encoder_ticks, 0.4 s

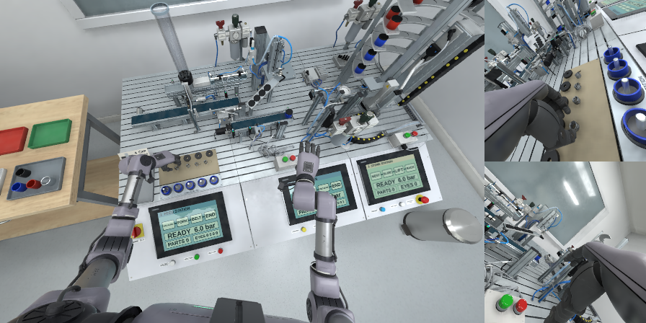R joints -9 6 115 164 35 -167, 523 -216 210, 56 -21 -80, 82 -2 57, 96, tips 15 -12 123, 26 105 124, 5 106 125, -16 106 122, -40 102 103. L joints 6 27 79 58 -61 -55, 473 392 48, 2 -2 -100, -76 65 -2, 28, tips 15 -25 124, 22 -68 125, 5 -68 125, -11 -40 66, -27 -38 59. Torso joints 599. Base. Camera 216 6 886, 36 4 -93, 11 -99 0
1948,2112,3351,3910,2449,142,96,15,-12,123,26,105,124,5,106,125,-16,106,122,-40,102,103,2118,2357,2945,2705,1353,1426,28,15,-25,124,22,-68,125,5,-68,125,-11,-40,66,-27,-38,59,599,0,0,2048

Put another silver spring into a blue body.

1948,2112,3351,3910,2449,142,96,15,-12,123,26,105,124,5,106,125,-16,106,122,-40,102,103,2132,2343,2890,2715,1375,1375,22,15,-29,124,22,-63,125,5,-63,125,-11,-40,66,-27,-38,60,599,0,0,2048
